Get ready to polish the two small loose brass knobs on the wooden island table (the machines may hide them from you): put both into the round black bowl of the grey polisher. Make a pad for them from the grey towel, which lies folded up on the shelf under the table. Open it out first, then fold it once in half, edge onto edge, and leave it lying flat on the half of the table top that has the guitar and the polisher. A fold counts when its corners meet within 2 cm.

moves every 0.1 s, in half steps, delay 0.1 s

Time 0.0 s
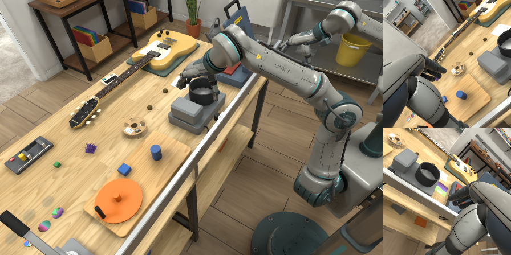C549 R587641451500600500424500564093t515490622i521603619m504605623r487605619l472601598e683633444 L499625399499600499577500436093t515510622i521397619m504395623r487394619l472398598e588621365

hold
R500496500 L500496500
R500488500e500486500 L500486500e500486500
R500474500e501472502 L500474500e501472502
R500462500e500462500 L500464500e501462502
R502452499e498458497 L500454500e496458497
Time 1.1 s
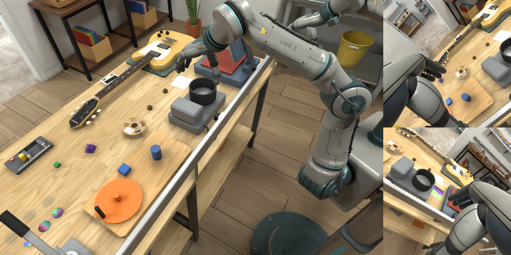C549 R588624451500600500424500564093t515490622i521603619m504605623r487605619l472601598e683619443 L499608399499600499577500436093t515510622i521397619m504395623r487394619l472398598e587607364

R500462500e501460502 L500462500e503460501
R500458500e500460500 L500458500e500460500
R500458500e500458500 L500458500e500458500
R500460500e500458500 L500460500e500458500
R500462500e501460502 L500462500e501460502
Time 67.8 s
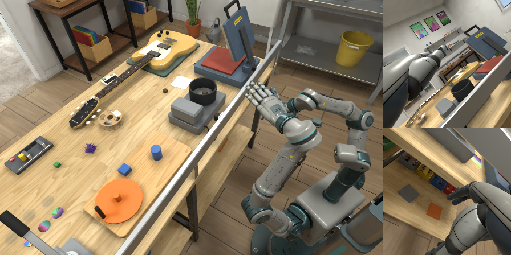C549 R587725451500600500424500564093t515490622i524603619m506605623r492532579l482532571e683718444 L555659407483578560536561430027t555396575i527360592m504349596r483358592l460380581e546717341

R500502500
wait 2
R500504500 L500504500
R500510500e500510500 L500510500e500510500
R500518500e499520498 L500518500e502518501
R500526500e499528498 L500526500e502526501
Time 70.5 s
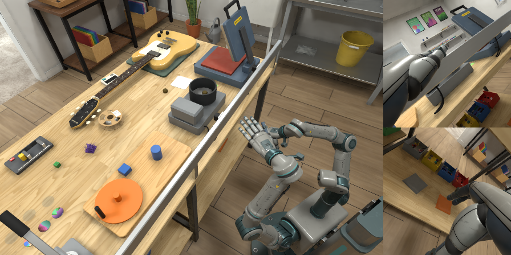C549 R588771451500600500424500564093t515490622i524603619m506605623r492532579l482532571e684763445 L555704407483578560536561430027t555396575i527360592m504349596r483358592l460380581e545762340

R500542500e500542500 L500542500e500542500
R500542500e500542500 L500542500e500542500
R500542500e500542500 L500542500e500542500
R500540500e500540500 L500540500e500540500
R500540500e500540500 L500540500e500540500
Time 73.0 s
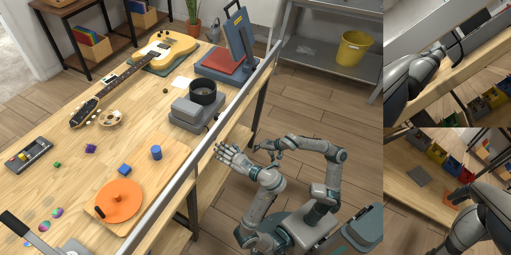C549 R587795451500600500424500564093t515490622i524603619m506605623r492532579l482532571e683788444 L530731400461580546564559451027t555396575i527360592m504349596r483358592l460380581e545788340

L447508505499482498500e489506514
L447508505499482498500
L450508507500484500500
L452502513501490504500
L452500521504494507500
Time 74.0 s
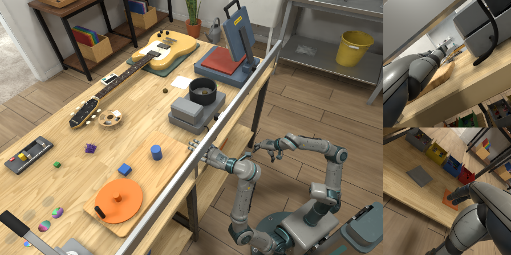C549 R587795451500600500424500564093t515490622i524603619m506605623r492532579l482532571e684788444 L501731409447575541568566467027t555396575i527360592m504349596r483358592l460380581e540792346

L447490531508498512500
L445488531508498514500
L447486531509498516500
L450486530508498514500
L456486526508500512500
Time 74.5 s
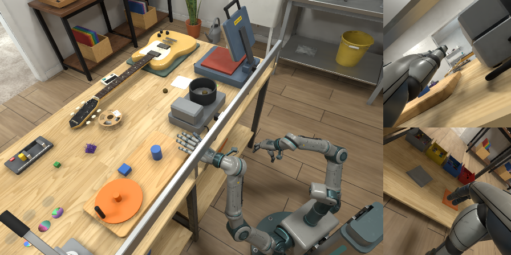C549 R587795451500600500424500564093t515490622i524603619m506605623r492532579l482532571e684788444 L487728417439566544560575472027t555396575i527360592m504349596r483358592l460380581e539793350

L459484525507500510500
L463486524507500510500
L479492515
L491498505
hold
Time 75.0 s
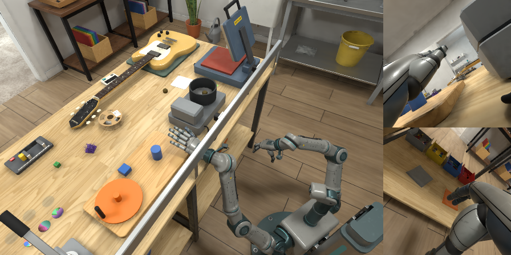C549 R587795451500600500424500564093t515490622i524603619m506605623r492532579l482532571e684788444 L478725422435559547555580476027t555396575i527360592m504349596r483358592l460380581e540793354

hold
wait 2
L486496508502500501500
L472492517503500503500
L465490523501500504500
L468488520504500505500
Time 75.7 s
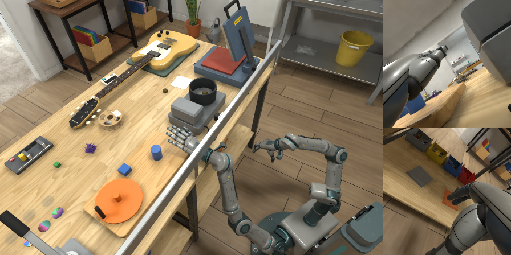C549 R587795451500600500424500564093t515490622i524603619m506605623r492532579l482532571e684788444 L475724424434558548554581477027t555396575i527360592m504349596r483358592l460380581e541792357

L481494512
hold
hold
hold
hold
hold
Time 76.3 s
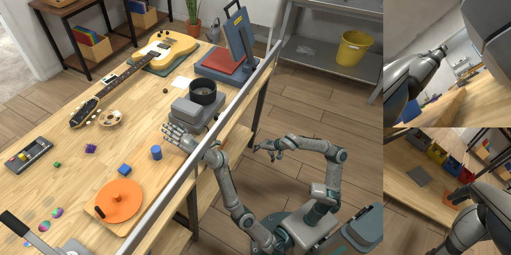C549 R587795451500600500424500564093t515490622i524603619m506605623r492532579l482532571e684788444 L471723427433555549552583478027t555396575i527360592m504349596r483358592l460380581e545790361

L498500501
L498502501
hold
hold
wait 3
Le509492495
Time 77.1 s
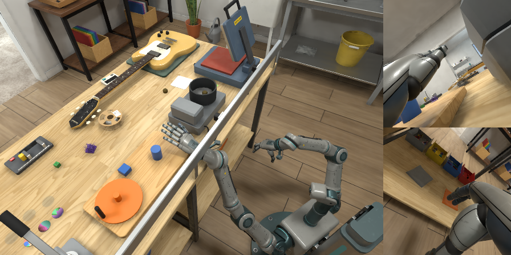C549 R587795451500600500424500564093t515490622i524603619m506605623r492532579l482532571e684788444 L471723427433555549552583478027t555396575i527360592m504349596r483358592l460380581e545790361

L501500502e512488490
L500500500500500500500e511488488
Le509490489
Le510490491
Le512488492
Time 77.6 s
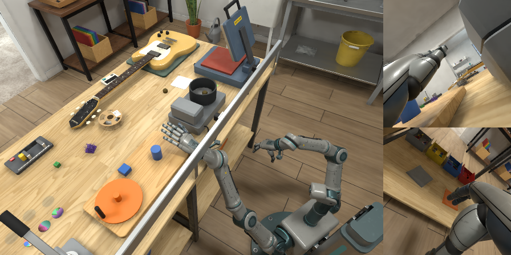C549 R587795451500600500424500564093t515490622i524603619m506605623r492532579l482532571e683788444 L471723427432555548552583478027t555396575i527360592m504349596r483358592l460380581e547788359

hold
L500500500e513490494
L498502501499500498500e515486493
L499500498e515488493
Le513490496
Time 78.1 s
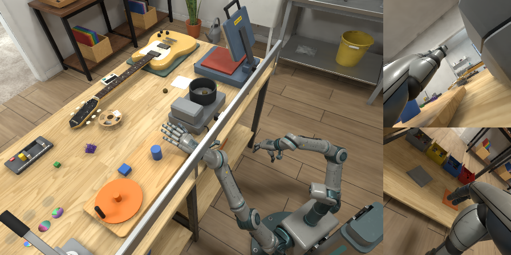C549 R587795451500600500424500564093t515490622i524603619m506605623r492532579l482532571e683788444 L471723427433556549552582478027t555396575i527360592m504349596r483358592l460380581e550785357

L498502499e516492499
Le517492501
hold
Le515492502
Le520490504
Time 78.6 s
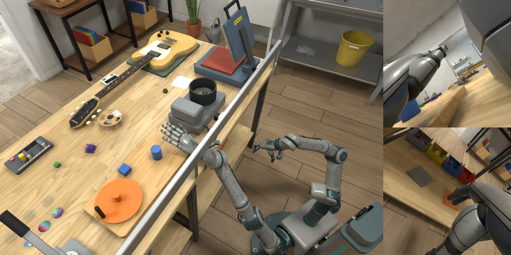C549 R587795451500600500424500564093t515490622i524603619m506605623r492532579l482532571e684788444 L471723427433556548552582478027t555396575i527360592m504349596r483358592l460380581e554783357

hold
L499502498
hold
hold
hold
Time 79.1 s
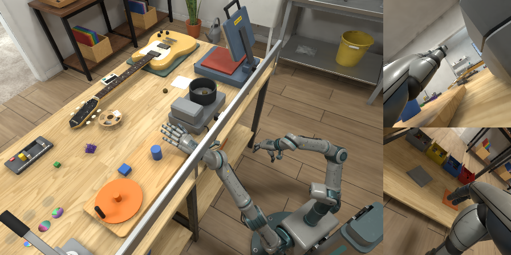C549 R587795451500600500424500564093t515490622i524603619m506605623r492532579l482532571e684788444 L471723427433556549552582478027t555396575i527360592m504349596r483358592l460380581e557781357

Le507498508
hold
L500498500e511496509
Le514494511
hold
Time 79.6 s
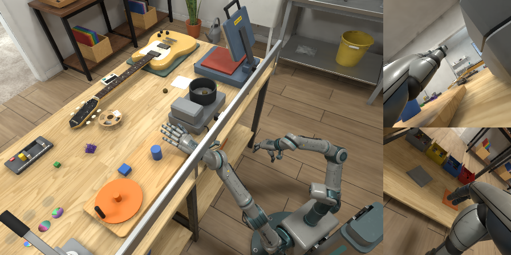C549 R587795451500600500424500564093t515490622i524603619m506605623r492532579l482532571e683788444 L471723427433556548552582478027t555396575i527360592m504349596r483358592l460380581e559780359

Le511496507
L498502499
L500500500
hold
hold
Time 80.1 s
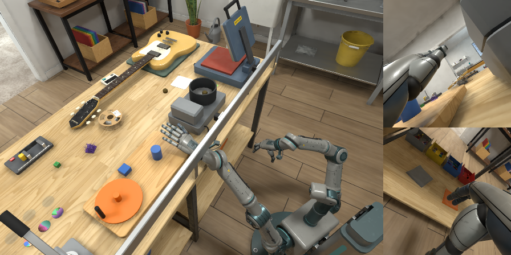C549 R587795451500600500424500564093t515490622i524603619m506605623r492532579l482532571e684788444 L471723427433556549552582478027t555396575i527360592m504349596r483358592l460380581e561780360

hold
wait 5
R500498500 Le509496503
R500496500
R500492500e500494500 Le512486492
R500490500e501490502 Le514480483
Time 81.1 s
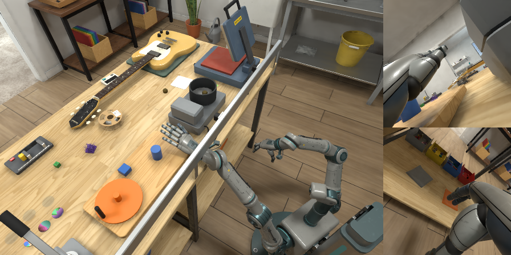C549 R587794451500600500424500564093t515490622i524603619m506605623r492532579l482532571e683787444 L471723427433556549552582478027t555396575i527360592m504349596r483358592l460380581e562779359

R500488500e501488502 Le516478483
R500490500e500488500 Le514480485
R500488500e500488500 Le513482488
R500488500e500488500 Le512482490
R500488500e500488500 Le516484497
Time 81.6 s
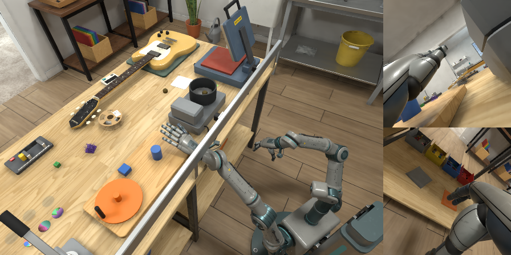C549 R587791451500600500424500564093t515490622i524603619m506605623r492532579l482532571e683784444 L471723427433556549552583478027t555396575i527360592m504349596r483358592l460380581e565774356

R500490500e500490500 Le520484504
R500492500e500492500 L499500498
R500496500 L499500498502500499500e512494507
Le509498508
hold
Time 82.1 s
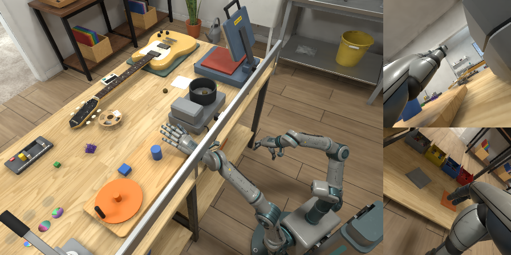C549 R587789451500600500423500564093t515490622i524603619m506605623r492532579l482532571e683782444 L471723427433555549552583478027t555396575i527360592m504349596r483358592l460380581e569770356

hold
hold
R500496500 L500502500e507494504
R500490500e500490500 Le517486509
R500484500e500484500 Le525480513
R500482500e500480500 Le525478513
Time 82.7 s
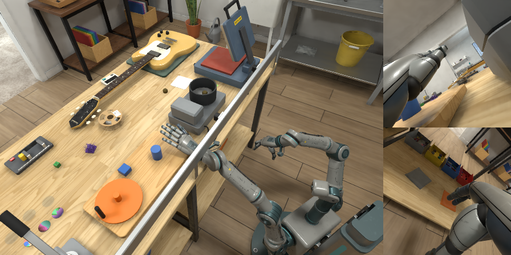C549 R587788451500600500424500564093t515490622i524603619m506605623r492532579l482532571e683781444 L471723427433555549552583478027t555396575i527360592m504349596r483358592l460380581e572769358

R500484500e500482500 L500498500e522478512
R500488500e501486502 Le515484508
R500492500 L500500500
R500498500
hold
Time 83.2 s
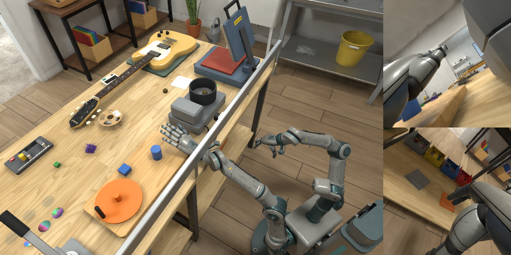C549 R587784451500600500424500564093t515490622i524603619m506605623r492532579l482532571e683777444 L471723427433555549552583478027t555396575i527360592m504349596r483358592l460380581e576764360

hold
L494496502502498499500
L489492503504496501500
L485492505505496503500
L484490503505496503500
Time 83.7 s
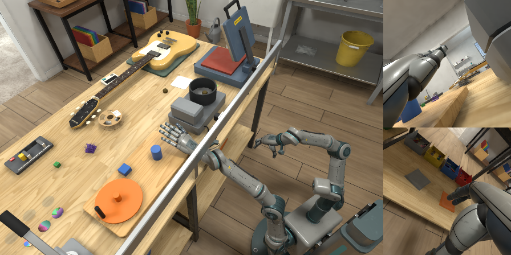C549 R587784451500600500424500564093t515490622i524603619m506605623r492532579l482532571e683777444 L469722428432554549552583480027t555396575i527360592m504349596r483358592l460380581e575765362

L487494504506498500500
L490496507506500498500
L488498510
L490500507503500497500
L493500504
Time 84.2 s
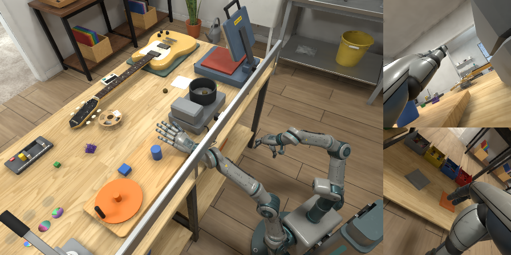C549 R587784451500600500424500564093t515490622i524603619m506605623r492532579l482532571e683777444 L466720430432553550553584484027t555396575i527360592m504349596r483358592l460380581e571767365

hold
hold
hold
L501500502501500502500
L499500502
hold
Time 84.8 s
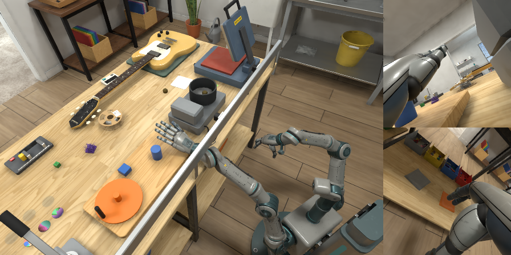C549 R588784451500600500424500564093t515490622i524603619m506605623r492532579l482532571e683777444 L465720430432552551553584485027t555396575i527360592m504349596r483358592l460380581e570767365

L500502500
hold
hold
hold
R500494500e500494500 Le505490496
R500484500e500484500 L500502500e515478493
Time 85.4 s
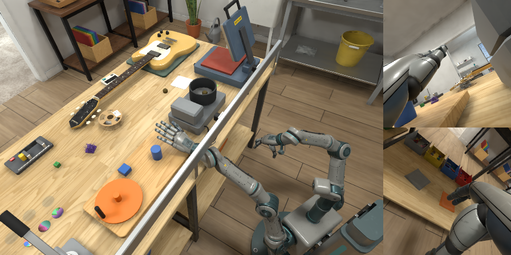C549 R587784451500600500424500564093t515490622i524603619m506605623r492532579l482532571e683777444 L465721430432552551553584485027t555396575i527360592m504349596r483358592l460380581e570767365

R500476500e500476500 Le520468492
R500472500e500470500 Le522462491
R500470500e500470500 L500500500e520462490
R500472500e500472500 Le516466491
R500480500e500480500 Le511476495
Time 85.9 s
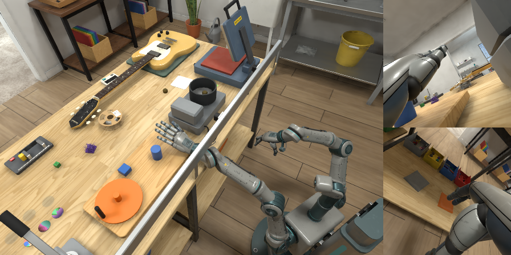C549 R587778451500600500424500564093t515490622i524603619m506605623r492532579l482532571e683771444 L465720430432552551553584485027t555396575i527360592m504349596r483358592l460380581e575759363

R500490500e500490500
hold
hold
R500500500
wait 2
L499498502502502499500
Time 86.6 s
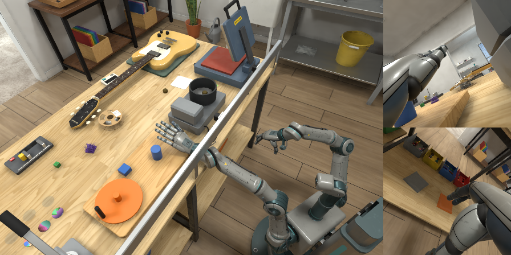C549 R587775451500600500424500564093t515490622i524603619m506605623r492532579l482532571e683768444 L465721430432552551553584485027t555396575i527360592m504349596r483358592l460380581e576756362

L496496507504502499500
L495498510505502496500
L497498511505504496500
L498496507
hold
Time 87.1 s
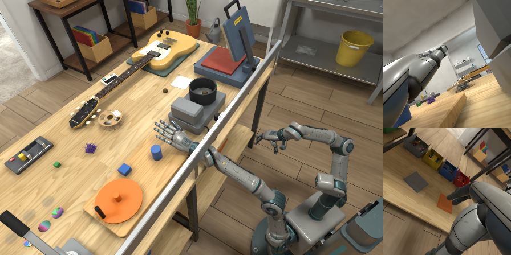C549 R587775451500600500424500564093t515490622i524603619m506605623r492532579l482532571e683768444 L464720432434552555554583487027t555396575i527360592m504349596r483358592l460380581e574756363

hold
L500500500502500499500
hold
L500500500
L494498502495498504500
L487496506490498509500
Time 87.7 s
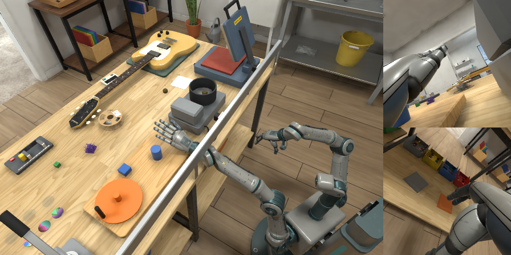C549 R587775451500600500424500564093t515490622i524603619m506605623r492532579l482532571e683768444 L464720433434551555555583488027t555396575i527360592m504349596r483358592l460380581e573757363

L487498506492498509500
hold
hold
hold
hold
R500496500 L501502502
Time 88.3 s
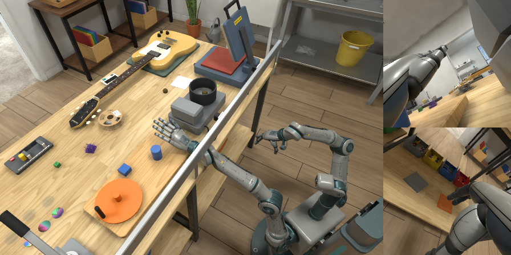C549 R587775451500600500424500564093t515490622i524603619m506605623r492532579l482532571e683768444 L462719433431551552551585484027t555396575i527360592m504349596r483358592l460380581e571757365

R500488500e500488500 Le508484498
R500478500e501476502 Le512470492
R500472500e501470502 Le514464490
R500470500e500468500 Le514462490
R500470500e500470500 L500502500e512464492
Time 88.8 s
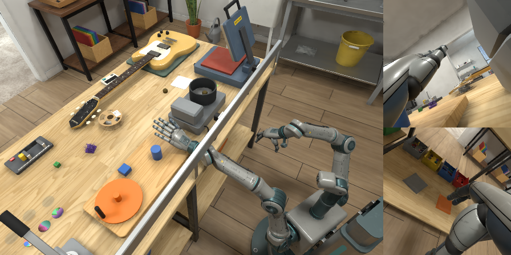C549 R587770451500600500424500564093t515490622i524603619m506605623r492532579l482532571e683764444 L462719434431550552550585485027t555396575i527360592m504349596r483358592l460380581e574752363

R500474500e500474500 Le508470493
R500484500e500482500 L500498500
hold
R500498500 L500500500
hold
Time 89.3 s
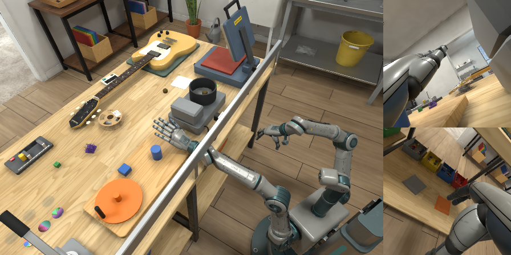C549 R587765451500600500424500564093t515490622i524603619m506605623r492532579l482532571e683758444 L462719434431551552550585484027t555396575i527360592m504349596r483358592l460380581e576746362

hold
hold
L493496498499498502500
L486494496497494505500
L484494496497492505500
L487494500499494504500
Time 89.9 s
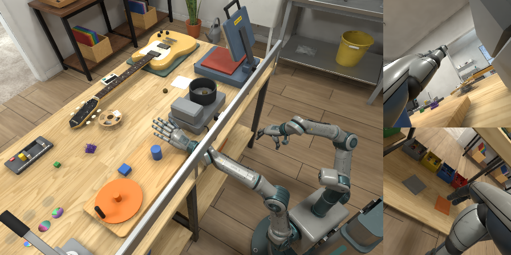C549 R587765451500600500424500564093t515490622i524603619m506605623r492532579l482532571e683758444 L460718433429550550549586485027t555396575i527360592m504349596r483358592l460380581e575746363

L493496498499496504500
hold
L500498500
hold
hold
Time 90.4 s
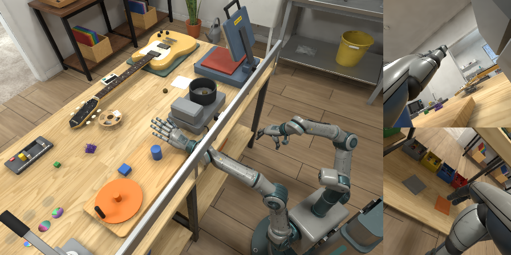C549 R587765451500600500424500564093t515490622i524603619m506605623r492532579l482532571e683758444 L459718433426548547547587485027t555396575i527360592m504349596r483358592l460380581e575747365

L493504498498498499500
L487506498494496500500
L485508498494496500500
L487506498493496498500
hold
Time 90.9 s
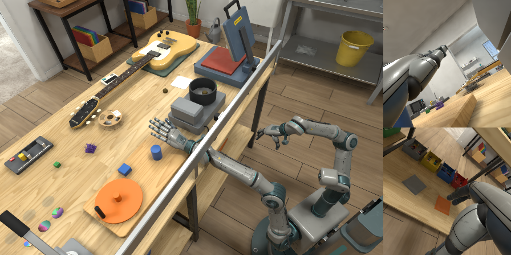C549 R587765451500600500424500564093t515490622i524603619m506605623r492532579l482532571e683758444 L456719432426550544548586483027t555396575i527360592m504349596r483358592l460380581e573748367

L498502501
hold
hold
L500500500
R500494500e501494502 Le504492501
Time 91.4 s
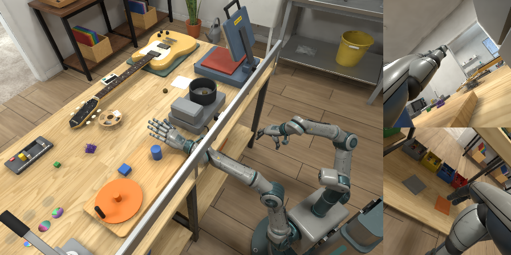C549 R587765451500600500424500564093t515490622i524603619m506605623r492532579l482532571e683758444 L455719432425552542549585482027t555396575i527360592m504349596r483358592l460380581e572748368

R500484500e501484502 Le508482500
R500476500e500476500 L500500500e509472495
R500474500e500472500 Le508468493
R500476500e500474500 Le509470495
R500482500e500482500 L499498498
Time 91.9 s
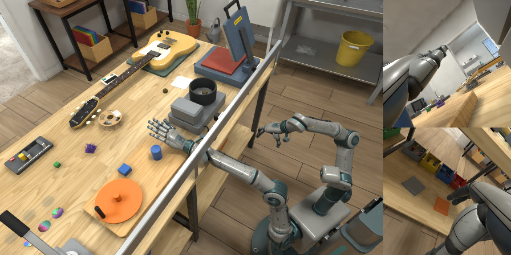C549 R587760451500600500424500564093t515490622i524603619m506605623r492532579l482532571e683753444 L455719432425551542549585482027t555396575i527360592m504349596r483358592l460380581e574743367

hold
L500502500
hold
hold
hold
L493500498498498501500
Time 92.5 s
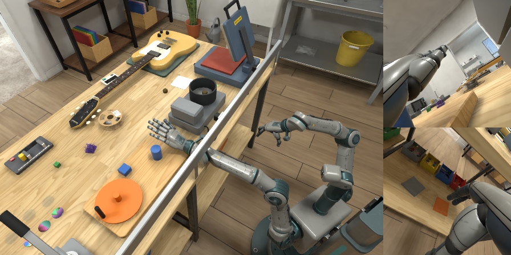C549 R587758451500600500424500564093t515490622i524603619m506605623r492532579l482532571e683751444 L455719432425551542549585482027t555396575i527360592m504349596r483358592l460380581e575740367

L487502498496496501500
L484504496494496502500
L486504496494498502500
L491502498
hold
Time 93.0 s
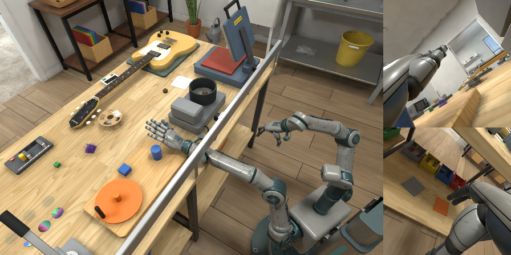C549 R587758451500600500424500564093t515490622i524603619m506605623r492532579l482532571e683751444 L452720431424552539549585480027t555396575i527360592m504349596r483358592l460380581e573741369

hold
hold
L494496502498500501500
L490494503497502503500
L489494505495502506500
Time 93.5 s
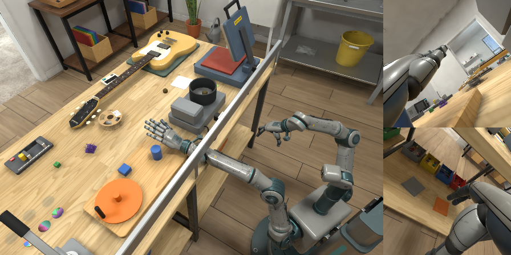C549 R587758451500600500424500564093t515490622i524603619m506605623r492532579l482532571e683751444 L451719432424552538548585479027t555396575i527360592m504349596r483358592l460380581e572742369

L489492503496502507500
L493494504
hold
hold
hold
L494502502496498499500
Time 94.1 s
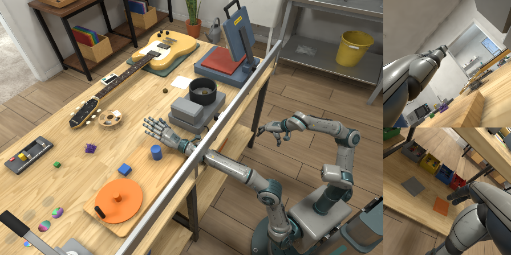C549 R587758451500600500424500564093t515490622i524603619m506605623r492532579l482532571e683751444 L449718432422550538545587477027t555396575i527360592m504349596r483358592l460380581e568742368

L488504502492498500500
L486504502492498500500
L488504502491498498500
L494502502
hold
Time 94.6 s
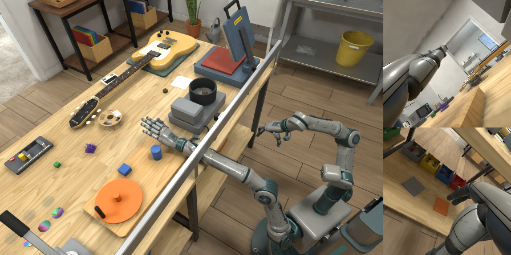C549 R587758451500600500424500564093t515490622i524603619m506605623r492532579l482532571e683751444 L446719433422553533546584472027t555396575i527360592m504349596r483358592l460380581e566744370

hold
hold
L494496500492498507500
L492492500485498511500
L490490501483498513500
L489490499485498511500
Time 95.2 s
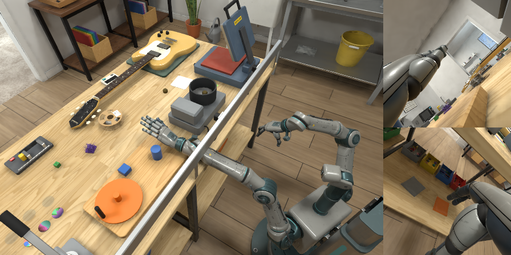C549 R587758451500600500424500564093t515490622i524603619m506605623r492532579l482532571e683751444 L445718432419552529542584467027t555396575i527360592m504349596r483358592l460380581e564745371

L490496507490500503500
L489502514499504496500
L493504511
hold
L502498499500500500500
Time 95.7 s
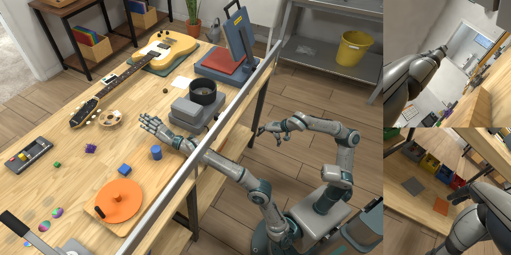C549 R587758451500600500424500564093t515490622i524603619m506605623r492532579l482532571e683751444 L443718434418551526540583461027t555396575i527360592m504349596r483358592l460380581e560747372

hold
L500500500
hold
R500494500e500494500 L500502500e502490493
R500484500e500484500 Le506478492
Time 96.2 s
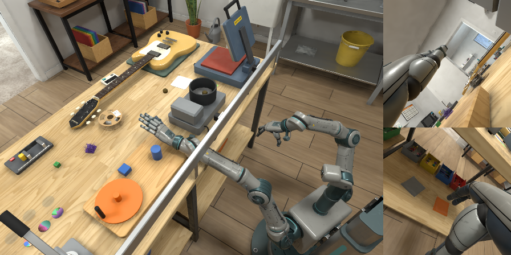C549 R587758451500600500424500564093t515490622i524603619m506605623r492532579l482532571e683751444 L443718434418551526540583461027t555396575i527360592m504349596r483358592l460380581e560747372

R500476500e500476500 Le511468495
R500474500e501472502 Le513462496
R500472500e501472502 Le511464497
R500478500e502476499 L500500500e508472498
R500488500e502486499 Le504484499
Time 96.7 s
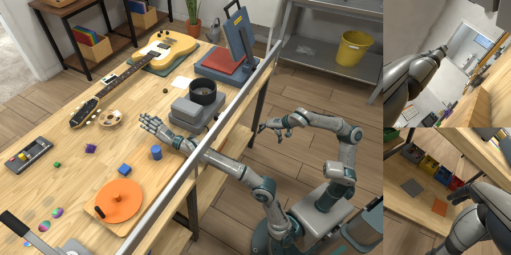C549 R587751451500600500424500564093t515490622i524603619m506605623r492532579l482532571e683745444 L443718434418551526540583461027t555396575i527360592m504349596r483358592l460380581e562739370

hold
hold
hold
hold
L493504506506502492500
L489508512514502485500
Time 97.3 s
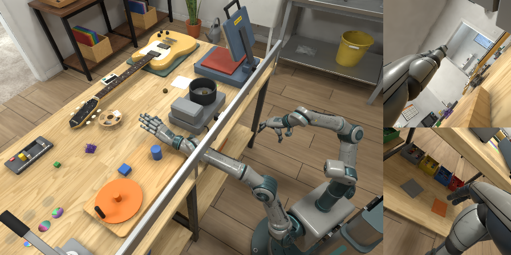C549 R587750451500600500424500564093t515490622i524603619m506605623r492532579l482532571e683743444 L443718434419552527540583461027t555396575i527360592m504349596r483358592l460380581e563737370

L485510513518502482500
L488508514518502482500
L487506512518502484500
L489506512516502485500
L492504509510500491500
